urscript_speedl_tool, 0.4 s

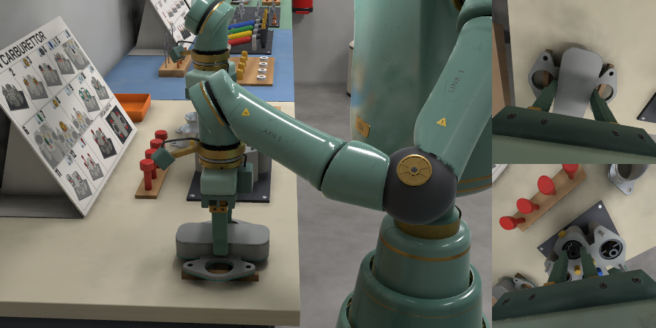R -65 428 1138, 0 100 0, 43 0 90, 24. L -37 488 846, 0 100 0, 6 0 100, 60. Base. Camera 529, 0 40 92, 100 1 0

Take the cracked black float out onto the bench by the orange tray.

speedl(in_tool([0.001, 0.001, 0.001, 0.00, 0.00, 0.00]), a=5) # right
rq_move(214) # right
speedl(in_tool([0.000, 0.000, 0.000, 0.00, 0.00, 0.00]), a=5) # left
rq_move(130) # left
set_base([0.000, 0.000, 0.000])
